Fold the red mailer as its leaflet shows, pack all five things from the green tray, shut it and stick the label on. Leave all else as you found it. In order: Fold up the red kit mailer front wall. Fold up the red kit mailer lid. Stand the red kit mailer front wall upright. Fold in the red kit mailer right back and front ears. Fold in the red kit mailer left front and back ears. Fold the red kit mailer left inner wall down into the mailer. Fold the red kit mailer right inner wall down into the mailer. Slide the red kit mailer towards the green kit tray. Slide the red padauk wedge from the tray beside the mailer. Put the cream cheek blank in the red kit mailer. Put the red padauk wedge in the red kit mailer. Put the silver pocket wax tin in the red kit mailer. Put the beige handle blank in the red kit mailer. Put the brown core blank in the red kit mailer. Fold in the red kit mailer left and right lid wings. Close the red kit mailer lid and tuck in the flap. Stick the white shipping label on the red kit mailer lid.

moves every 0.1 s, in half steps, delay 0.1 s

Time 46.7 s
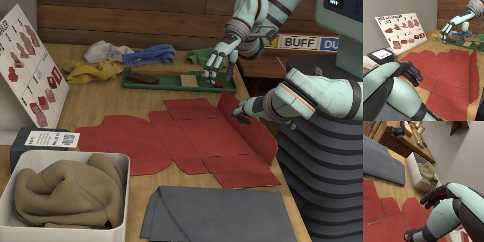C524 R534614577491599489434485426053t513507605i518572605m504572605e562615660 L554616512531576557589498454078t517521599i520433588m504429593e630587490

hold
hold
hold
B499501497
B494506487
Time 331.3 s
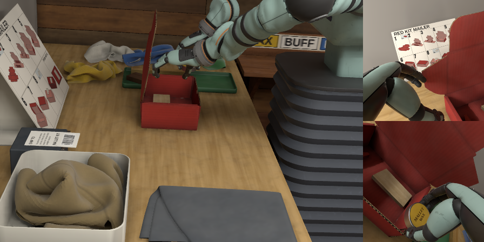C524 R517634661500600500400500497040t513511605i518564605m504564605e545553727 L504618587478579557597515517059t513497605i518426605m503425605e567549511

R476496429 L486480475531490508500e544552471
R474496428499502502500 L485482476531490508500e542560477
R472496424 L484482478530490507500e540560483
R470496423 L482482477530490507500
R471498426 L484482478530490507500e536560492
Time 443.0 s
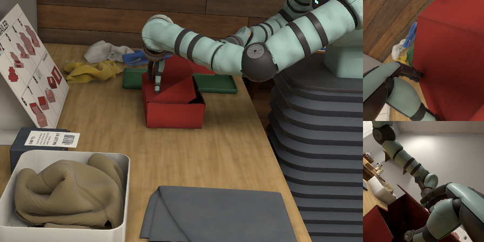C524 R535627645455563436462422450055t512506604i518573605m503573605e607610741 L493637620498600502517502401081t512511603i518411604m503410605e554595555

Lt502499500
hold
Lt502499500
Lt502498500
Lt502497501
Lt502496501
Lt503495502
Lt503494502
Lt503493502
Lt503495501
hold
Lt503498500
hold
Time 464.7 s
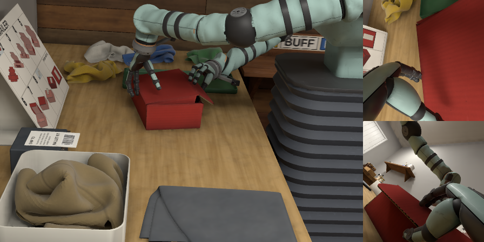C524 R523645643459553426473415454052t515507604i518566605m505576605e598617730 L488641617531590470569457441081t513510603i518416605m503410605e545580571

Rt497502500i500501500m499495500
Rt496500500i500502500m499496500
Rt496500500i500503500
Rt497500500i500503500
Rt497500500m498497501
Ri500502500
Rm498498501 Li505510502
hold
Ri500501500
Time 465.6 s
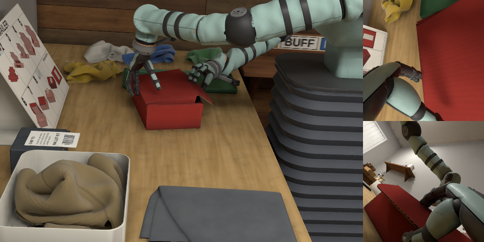C524 R523645643459553426473415454058t514503604i518570605m505575604e598617730 L488641617531590470569457441081t513510603i518416606m503410605e545580571

Rt498502500
hold
hold
hold
hold
hold
hold
hold
hold
hold
hold
hold
hold
hold
hold
hold
hold
Li504510502
hold
hold
hold
hold
hold
hold
Li505510502
hold
hold
hold
hold
hold
hold
hold
hold
hold
hold
hold
hold
hold
hold
hold
hold
hold
Li506510502
hold
hold
hold
hold
hold
hold
hold
hold
hold
hold
hold
hold
hold
hold
hold
hold
Li505510502
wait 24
Li506509502
hold
hold
hold
hold
hold
Li506509501
Li506508501
hold
Li505509502
Li505510502
hold
hold
Li505511502
hold
hold
hold
hold
hold
hold
hold
hold
hold
hold
hold
hold
R498488496498498503500
R501478496494498508500t499509501i500496500m498496501
R504470495490496513500t500521499i499489499m499493500
R505464494487494518500t501531496i499482498m499489499
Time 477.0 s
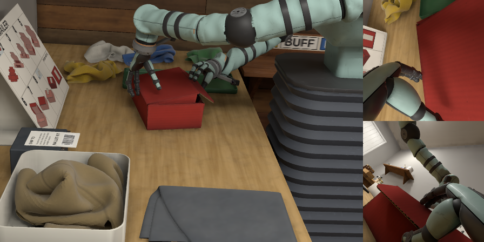C524 R523643643458550424476413456057t514503604i518571605m504574605e598618729 L488641617531590470568457441081t513510603i518418606m503410605e545580571

R508462493484494518500t500527495i500484497m500487498 Li503507501
R509460494484494518500t500522494i500480495m500480496
R509460494486494519500t499509498i500486497m500488499 Li502505501
R508462496486494519500t498498501i500493499
R507470498488494516500t498493503i500498501m500498502 Li500501500
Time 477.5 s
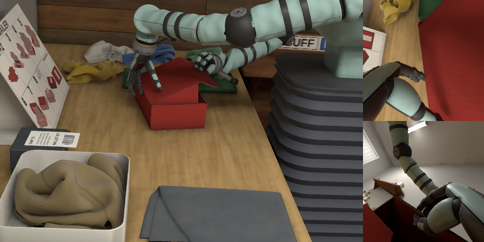C524 R525633642455531416493405468006t515535600i518551603m504556602e600620727 L488641618532590470567456440081t513510603i521423607m503410605e545580571

R505478496493496510500t498493503 Li499498499
R505486496t499488503i500511503m500505502 Li498497499
R504492498499500502500t500485502i500515502m500510501 Li498492499
Rt500488501i500513501 Li497490498
R501498498 Li498491498
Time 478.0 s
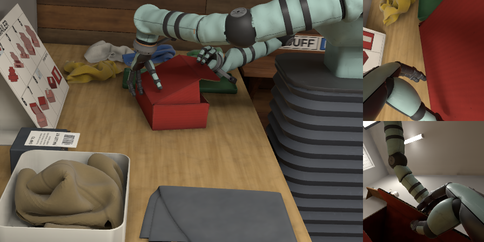C524 R526628642455522414501403474020t513523604i518555605m504557605e599620726 L489641618532590470567456440081t513510603i520422607m503410605e545580571

Li499494498
hold
hold
hold
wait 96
R506498499499500502500 L504496498500504500500
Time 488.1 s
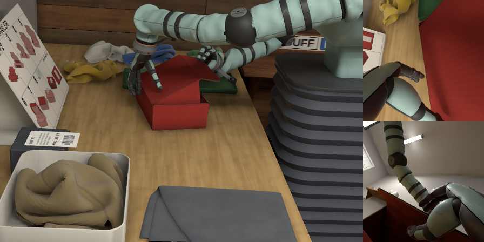C524 R525628642455522414502403474038t513514604i518565605m504564605e599620726 L489641618532590470567456440081t513510603i518413605m503410605e545580571

R510500500 L504496498498508499500
R512502501500500503500 L504496495498512499500
R512502501 L504496495498514499500
R511502498500498503500 L504496495498514499500
R511502498498498503500 L504496495498516499500
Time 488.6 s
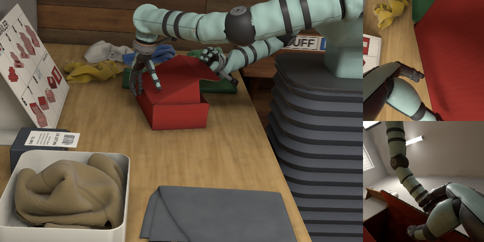C524 R528629642455521413503403475038t513514604i518565605m504564605e601620726 L489641617530589466560455434081t513510603i518413605m503410605e545580572

R510502500 L504498495498516499500
R510502500500500503500 L504498495498514499500
R510502500 L505496496500512500500
R510502500500500503500 L505496496500508500500
hold
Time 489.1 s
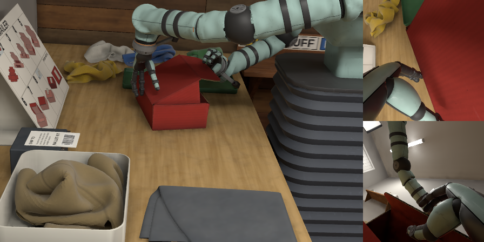C524 R530630643455519413506403475038t513514604i518565605m504564605e602621725 L489641616526589462551454428081t513510603i518413605m503410605e544579572

R504498498 Li500497499
hold
Li500497499
Rt500503500i500497500m500497500
R503494500501498498500t500506500i500495500m500495500
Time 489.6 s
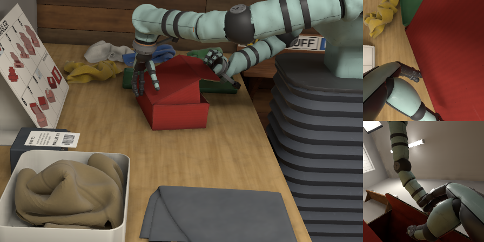C524 R530631642454519413506403475038t513514604i518565605m504564605e603621725 L489641616526589461551454427081t513510603i517410604m503410605e544579572

R503494500502498494500i500495500 Li500501500
R503494500502500494500t500505500i500495500m500495500
R501494498502500494500t500504500i500495500m500495500
R501492498502500494500t500504500i500495500m500495500
R503492500504500495500t500504500i500495500m500495500
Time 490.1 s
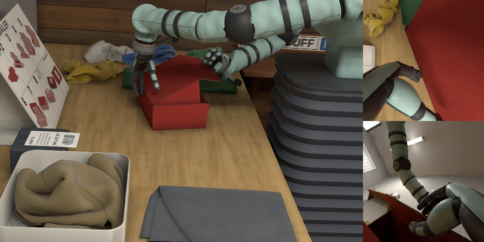C524 R530630643456523413502403474023t513521604i518557605m504557605e603620727 L489641616526589461551454427081t513511603i517411604m503410605e544579572

R503494500502500497500t500504500i500495500m500495500
Rt500504500i500495500m500495500
Rt500504500i500495500m500495500
Rt500504500i500495500m500495500
Rt500505500i500494500m500495500
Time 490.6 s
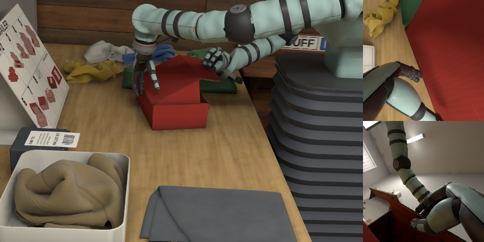C524 R530629643457525413500404473010t513527605i518549606m504549605e603619728 L489641616526589461551454427081t513511603i517411604m503410605e544579572

Rt500505500i500494500m500495500
Rt500505500i500495500m500495500
Rt500501499i500497499m500499499
Rt501508497i499493497m500497498
Rt501516493i499490495m500495496
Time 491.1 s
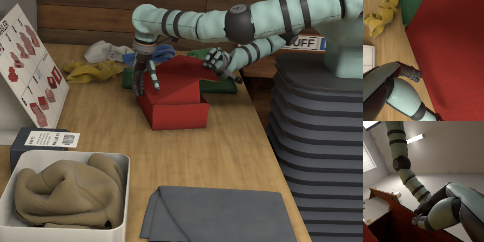C524 R531629643457525413500404473002t513530605i518543606m504545606e603619728 L489641616526589461551454427081t513511603i517411604m503410605e544579572

Rt502522491i499488494m500494497
Ri499489494
hold
hold
R500496500500500500500t502519492i501487494
R500492500498500499500
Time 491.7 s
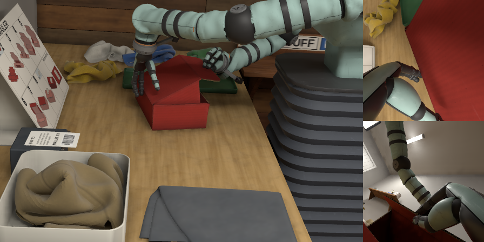C524 R531629643457524413500404473000t512532604i515543605m503544605e603619728 L489641616526589461551454427081t513511603i517411604m503410605e544579572

R498490499
R498488496497500498500
R496486495 Li501500500
R495486496497500498500
R495486496497500498500
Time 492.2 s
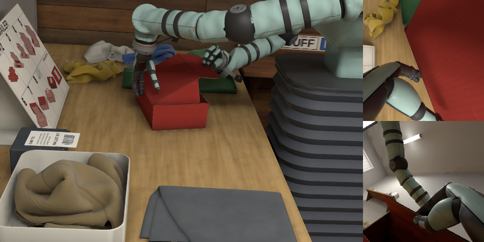C524 R530627643457523413499403476000t512532604i514543605m503544605e602619728 L489641616526589461551454427081t513511603i517411604m503410605e544579573

R495486496497500498500
R494488498497500498500
R494488498 Li501501500
R492488497498500499500 Li501502500
R492486497 Li501503501
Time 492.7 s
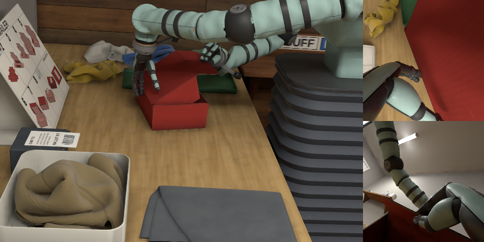C524 R528624642458521412497402479000t512532604i514543605m503544605e601619728 L489641616526589461551454427081t513511603i517411604m503410605e544579573

R494486495 Li501504501
R494488495500500500500 Li501506502
R494488495 Li501507502
R494488495t501518493i502486494 Li501508502
R492490494500500503500 Li501508502
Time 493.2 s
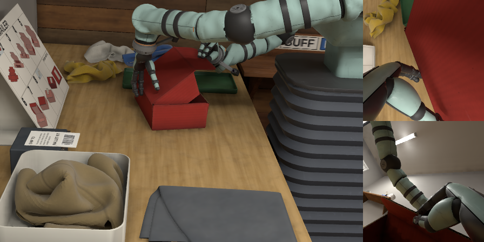C524 R526621642458520411496402479000t512533604i514543605m503544605e599619728 L489641616526589461551454427081t513511603i517413604m503410605e544579573

R491492496501500506500 Li501508502
R491492496500500507500t500518492i499488494 Li501508502
R492494494501500508500
R494498495500500510500 Li502507501
R494500495500502513500 Li502506501
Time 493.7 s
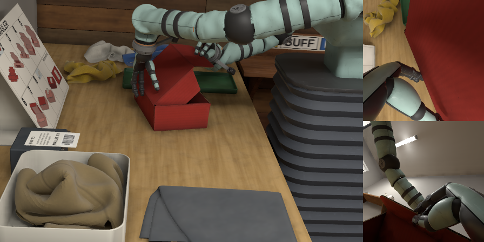C524 R524619641457518411501402480000t513533604i519543605m503544605e597619726 L489641616526589461551454428081t513511603i517419606m503410605e544579573

R494502495502502514500 Li502506501
R495504496503502512500 Li502506501
R495504496506502515500
R495504496509502514500 Li502505501
R494506495510504513500
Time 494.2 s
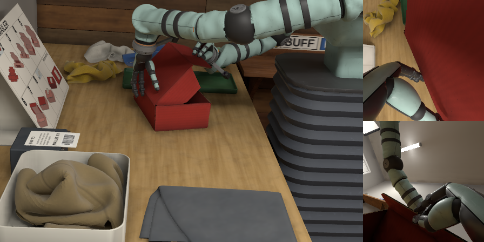C524 R522620641454514412513403478000t514533604i520544605m503544605e595620724 L489641616526589461551453428081t513511603i517421606m503410605e544579573

R495508494510506513500 Li502504501
R495508494511506516500 Li502503500
R495510494511506516500 Li502502500
R492510494509506514500
R493510492508508513500
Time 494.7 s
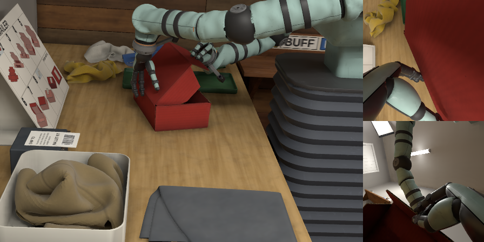C524 R521621640449514415523407471000t514532604i520544605m503544605e594620723 L489641616526589461551453428081t513511603i517421606m503410605e544579573

R493510492508508513500
R492510494509506514500 Li503502501
R492510494508506513500
R492510494508508513500
R492510494508508513500 Li504503500
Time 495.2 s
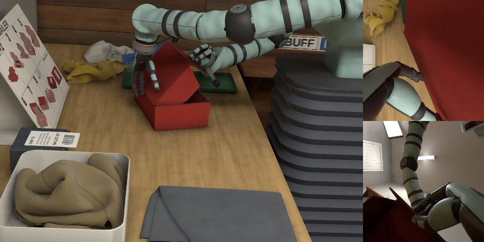C524 R519623640443508418535413467002t515531604i520545606m503545605e593621721 L489641616526589461551453428081t513511603i517419606m503410605e544579573

R492510494507508510500
R492510494507508510500 Li504502500
R492510494507508510500 Li504504501
R494508495506508509500
R494508495507508508500 Li504505501
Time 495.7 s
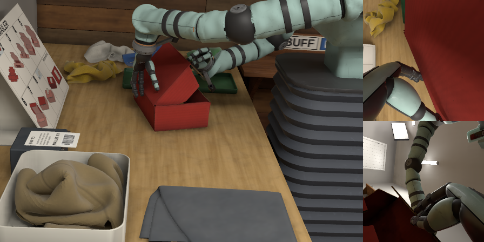C524 R518625639439503421543417464004t515529605i520546606m503546605e593622718 L489641616526589461551453428081t513511603i517419606m503410605e544579573

R494508495507508508500t496522491i496484493 Li504505501
R494508495508508506500
R495508496508506503500
hold
hold
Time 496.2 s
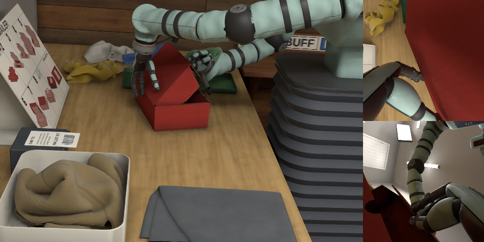C524 R517626639436499423548421462006t517527605i523546606m503546605e592623716 L489641616526589461551454428081t513511603i518420606m503410605e544579573

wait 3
Li502504501
hold
Rt493525490i493483493m501494498
Li503503500
Li503502500
R496502499t496523490i497483492m501491496
Li502505501
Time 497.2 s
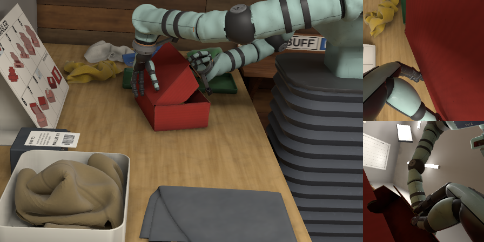C524 R517626639436499423548421461006t514529605i519546607m503547606e592623716 L489641616526589461551454428081t513511603i518420606m503410605e544579573

hold
L504496501
hold
hold
hold
hold
hold
hold
Li503506501
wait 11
Li503507501
hold
Rt496522491i498482492
Li503507502
hold
Li503506501
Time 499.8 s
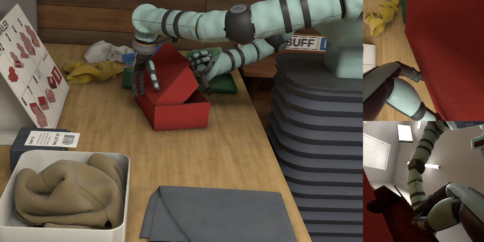C524 R517626639436499423548422461006t513529605i517547606m504548606e592623716 L489641616526589461551454428081t513511603i518420606m503410605e544579573

Li503505500
R497504500504504498500 Li503504500
Li503503500
Li502503501
hold
Li502504501
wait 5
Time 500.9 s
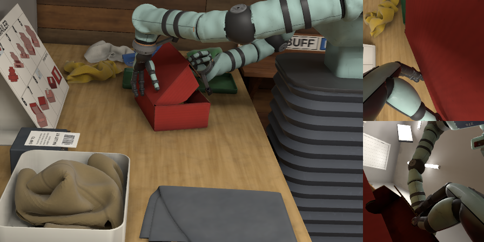C524 R517626639436499423548421461006t513529605i517547606m504548606e592623716 L489641616526589461551454428081t513511603i518419606m503410605e544579573

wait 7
Li502503500
hold
hold
Li502503501
hold
Li502504501
hold
Li502505501
hold
hold
hold
Li502505501
Rt496521491i499483492m501490495
hold
hold
Rt494523490i494482492m499492497
hold
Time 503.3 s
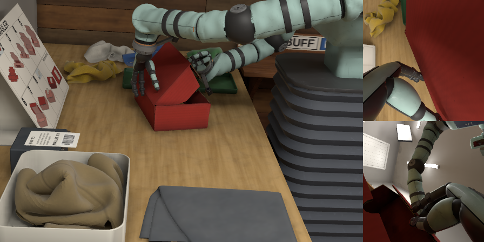C524 R517626639436498423548421462007t515527605i523546606m505547605e592623716 L489641616526589461551454428081t513510603i518420606m503410605e544579573

Li502503501
hold
Rt497522491i498483492m501490496 Li502503500
hold
Li502502500
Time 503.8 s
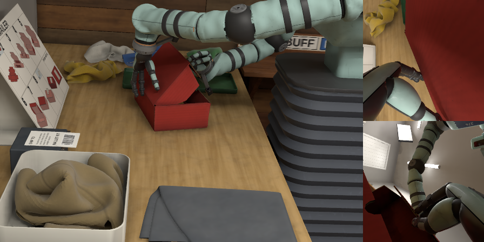C524 R517626639436499423548421461006t512528605i518547606m503547606e592623716 L489641616526589461551454428081t513510603i517419606m503410605e544579573

Li502504501
Rt497522491i496482492m500491496
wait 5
Li502503501
hold
Rt498508497i498495498m500499500 Li502503500
Rt499488500i500501500m500499500 Li502502500
Rt497482501i500499500
Rt496478501m500499500
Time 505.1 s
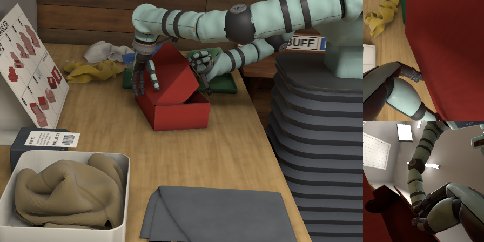C524 R517626639436499424548421461009t513526605i520547606m504548606e592623716 L489641616526589461551454428081t513510603i518419606m503410605e544579573

Rt496479499
Rt497484498
Rt498489498 Li501502500
Rt499493499
Rt500495500i500499500
